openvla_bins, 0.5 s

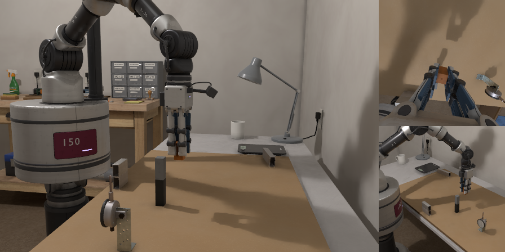R -26 53 896, 0 99 16, -26 16 -95, 22. Camera 373, 1 -99 -17

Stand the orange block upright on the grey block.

92 116 146 128 120 127 22
